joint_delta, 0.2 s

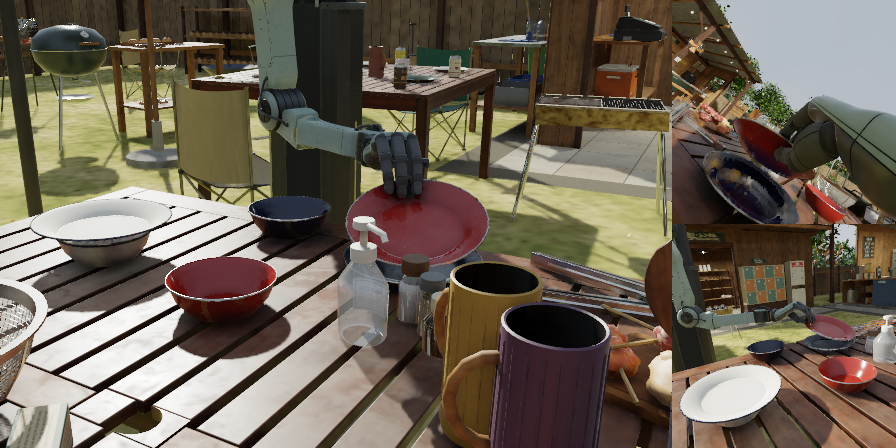R joints -68 1 90 -97 -32 96, 425 523 110, 68 49 -55, 44 32 84, 0, tips 21 51 147, 29 69 150, 5 64 149, -17 69 145. Torso joints 580. Camera 1464 970 421, -83 -47 -31, -50 87 0

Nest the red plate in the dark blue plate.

R500502469492498521500t496525488i497480491m501490495r500496498
